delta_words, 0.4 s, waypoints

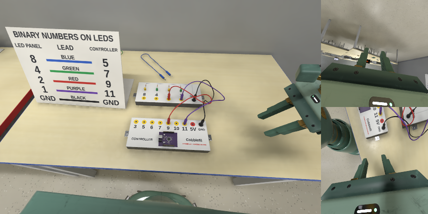R 282 301 150, -35 94 3, 9 0 100, 40. L -722 136 -72, -9 71 -70, 99 0 -12, 34. Base. Head 5 56. Camera 485, 0 83 56, 100 0 0

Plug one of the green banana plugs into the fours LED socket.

R right 0 L right 0 B502528429
